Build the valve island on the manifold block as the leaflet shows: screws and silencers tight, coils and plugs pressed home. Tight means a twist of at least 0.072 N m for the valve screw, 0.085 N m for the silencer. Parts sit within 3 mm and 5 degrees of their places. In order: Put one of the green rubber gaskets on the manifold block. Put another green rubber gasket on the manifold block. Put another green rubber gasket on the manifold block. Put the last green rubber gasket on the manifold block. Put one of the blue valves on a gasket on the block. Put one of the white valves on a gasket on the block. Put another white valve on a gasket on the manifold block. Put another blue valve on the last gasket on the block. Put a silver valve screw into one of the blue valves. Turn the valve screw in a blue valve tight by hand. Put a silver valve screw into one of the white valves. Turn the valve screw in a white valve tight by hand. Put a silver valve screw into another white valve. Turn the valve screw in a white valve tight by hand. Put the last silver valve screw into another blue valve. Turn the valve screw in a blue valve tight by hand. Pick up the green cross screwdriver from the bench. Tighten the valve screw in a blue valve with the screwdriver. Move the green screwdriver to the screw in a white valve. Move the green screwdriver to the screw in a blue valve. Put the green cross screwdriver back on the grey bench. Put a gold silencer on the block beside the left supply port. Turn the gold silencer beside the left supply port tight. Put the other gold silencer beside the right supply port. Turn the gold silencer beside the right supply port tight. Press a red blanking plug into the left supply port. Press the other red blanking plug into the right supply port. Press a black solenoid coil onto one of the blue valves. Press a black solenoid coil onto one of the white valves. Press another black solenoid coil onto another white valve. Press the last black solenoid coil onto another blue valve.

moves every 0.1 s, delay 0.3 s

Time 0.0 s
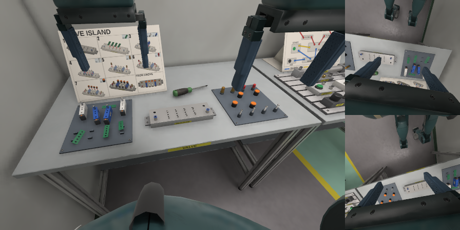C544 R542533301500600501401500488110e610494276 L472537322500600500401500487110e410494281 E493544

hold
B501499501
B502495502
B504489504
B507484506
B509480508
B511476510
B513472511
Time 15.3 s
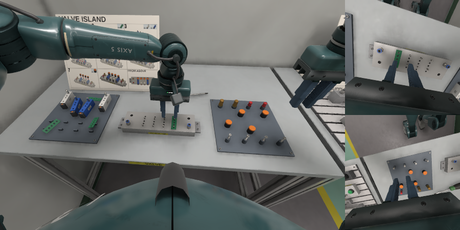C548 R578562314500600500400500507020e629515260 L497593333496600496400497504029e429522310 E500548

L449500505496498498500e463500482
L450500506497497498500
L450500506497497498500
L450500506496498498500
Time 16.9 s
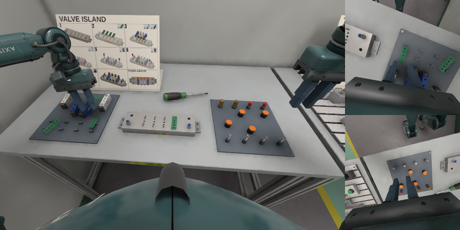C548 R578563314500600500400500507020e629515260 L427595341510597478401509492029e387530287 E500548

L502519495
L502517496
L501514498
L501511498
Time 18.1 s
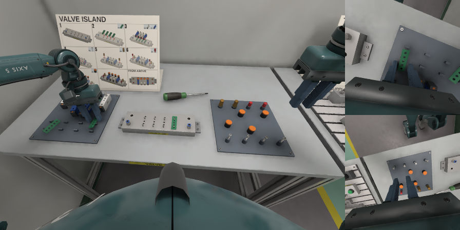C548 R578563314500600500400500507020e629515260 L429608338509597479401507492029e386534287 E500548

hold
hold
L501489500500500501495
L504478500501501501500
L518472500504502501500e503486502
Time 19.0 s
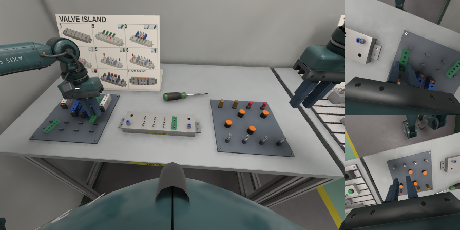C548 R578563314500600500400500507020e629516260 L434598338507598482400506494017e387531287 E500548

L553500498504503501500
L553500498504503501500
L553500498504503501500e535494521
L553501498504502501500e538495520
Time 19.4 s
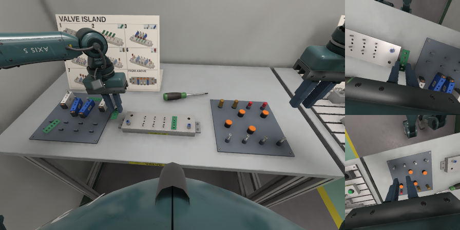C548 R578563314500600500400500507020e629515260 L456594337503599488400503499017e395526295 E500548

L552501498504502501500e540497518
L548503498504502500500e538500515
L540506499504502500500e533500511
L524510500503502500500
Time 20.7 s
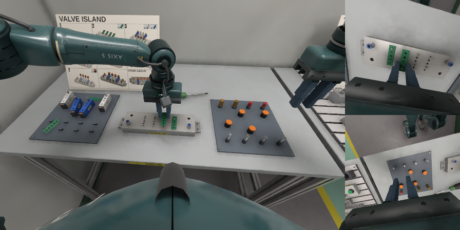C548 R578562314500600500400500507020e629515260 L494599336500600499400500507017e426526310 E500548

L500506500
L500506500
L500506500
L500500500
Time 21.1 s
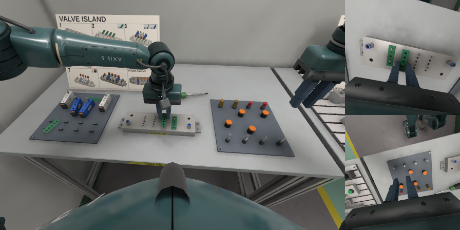C548 R578562314500600500400500507020e629515260 L494600336501600501400501508017e425526310 E500548

hold
hold
hold
hold
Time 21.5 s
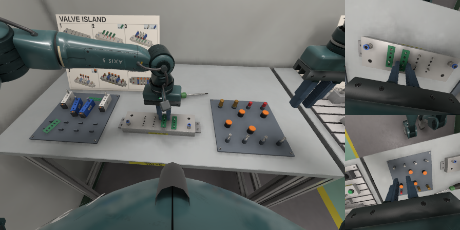C548 R578562314500600500400500507020e629515260 L494602336501600500400501508017e425527310 E500548

hold
L500496500
L500492500
L500494500
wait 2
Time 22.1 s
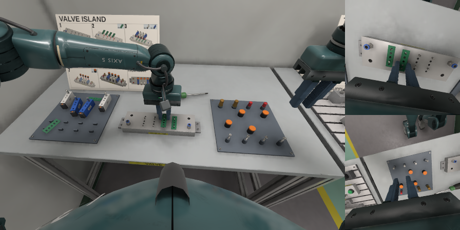C548 R578562314500600500400500507020e629515260 L494601336501600501400501508017e425527310 E500548

hold
L500502500
L499504500501500500500
L499505500
L500505500
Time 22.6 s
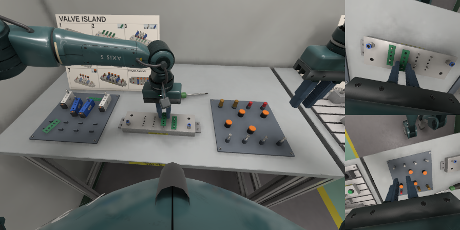C548 R578562314500600500400500507020e629515260 L494599336501600501400501508017e425526310 E500548

L500505500
L500505500
L500500500
hold
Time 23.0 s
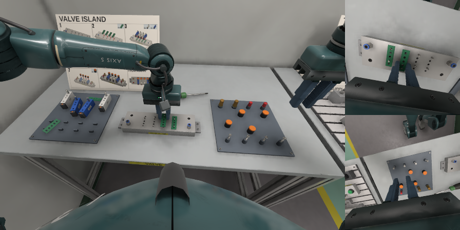C548 R578562314500600500400500507020e629515260 L494601336501600502400501508017e425527310 E500548

hold
hold
hold
hold
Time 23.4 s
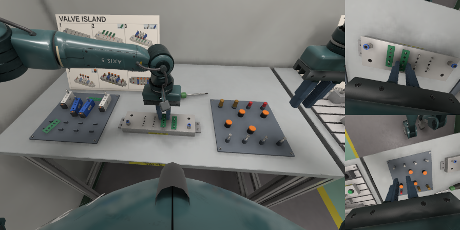C548 R578562314500600500400500507020e629515260 L494601336501600502400501508017e425527310 E500548

L500496500
L500492499
L500493499
L500498500
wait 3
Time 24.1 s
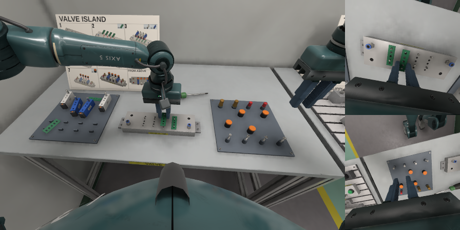C548 R578562314500600500400500507020e629515260 L494599336501600502400501508017e424526309 E500548

L500502500
L500504500
L500505500
L500505500
L500505500
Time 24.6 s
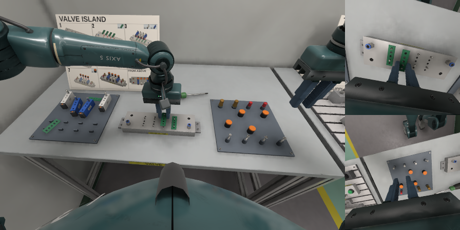C548 R578562314500600500400500507020e629515260 L494600336501600502400501508017e425526309 E500548

L500505500
L500500500
hold
hold
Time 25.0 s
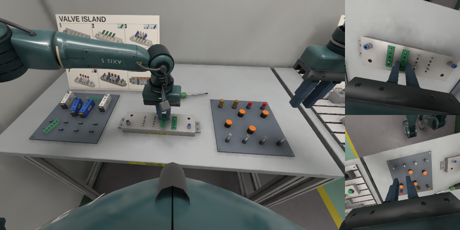C548 R578562314500600500400500507020e629515260 L494602336501600501400501508017e425527310 E500548

hold
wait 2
L500496500
L500492500
hold
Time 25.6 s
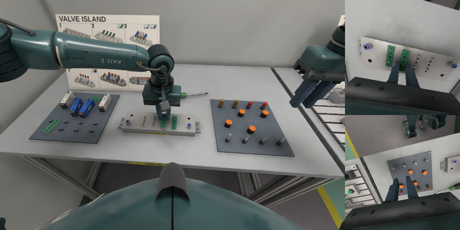C548 R578562314500600500400500507020e629515260 L494601336501600502400501508017e425527310 E500548

hold
L500500500
hold
L500500500
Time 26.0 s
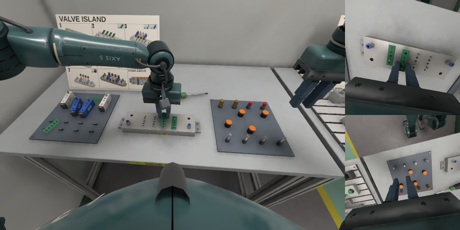C548 R578562314500600500400500507020e629515260 L494599336501600502400501508017e424526309 E500548

L500502501
L500504501
L500505501
L500505500
L500505500
L500505500
L500500500
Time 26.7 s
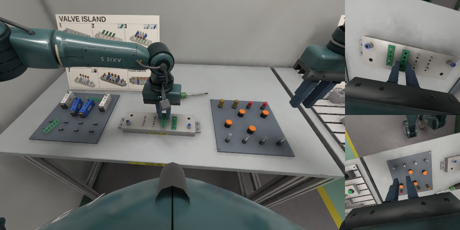C548 R578562314500600500400500507020e629515260 L494601336501600502400501508017e425527310 E500548

hold
hold
hold
hold
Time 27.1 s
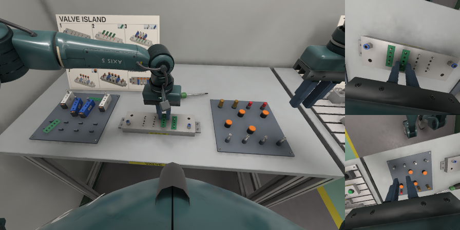C548 R578562314500600500400500507020e629515260 L494601336501600501400501508017e425527310 E500548

hold
L500496500
L500492500
hold
L500498500
hold
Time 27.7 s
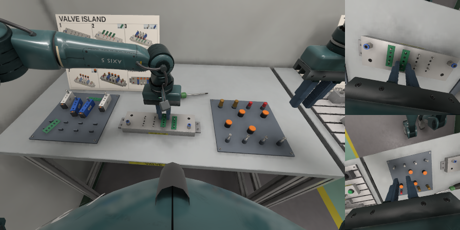C548 R578562314500600500400500507020e629515260 L494601336501600502400501508017e425527310 E500548

hold
L500501499
L500502499
L500504499
L500505499
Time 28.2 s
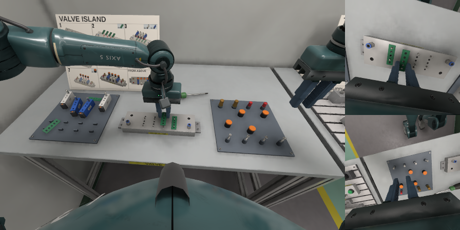C548 R578562314500600500400500507020e629515260 L494599336501600502400501508017e425526309 E500548

L500506499
L500506500
L500505500
L500500500
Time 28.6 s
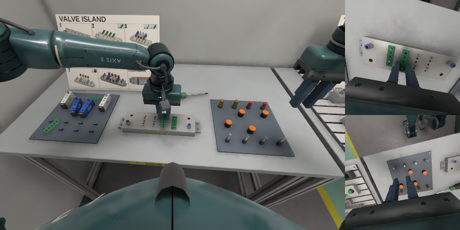C548 R578562314500600500400500507020e629515260 L494601336501600502400501508017e425527310 E500548

hold
hold
hold
hold
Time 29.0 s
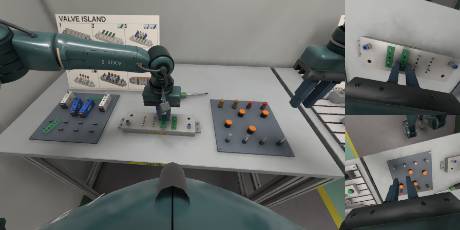C548 R578563314500600500400500507020e629515260 L494602336501600502400501508017e425528310 E500548

hold
hold
hold
L500501500
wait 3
L500500499
hold
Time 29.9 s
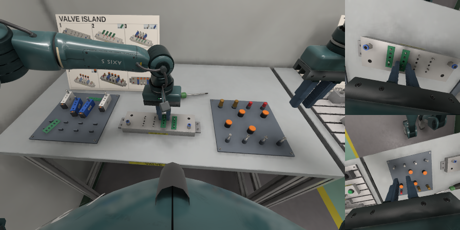C548 R578562314500600500400500507020e629515260 L494602336501600502400501508017e425528310 E500548

L501500499
L501500500
hold
L500501500
hold
L500502500
L500503500
L500503500
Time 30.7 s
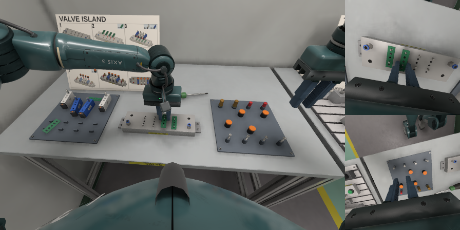C548 R578562314500600500400500507020e629515260 L494602336501600502400501508017e425528310 E500548

L500503500
hold
hold
hold
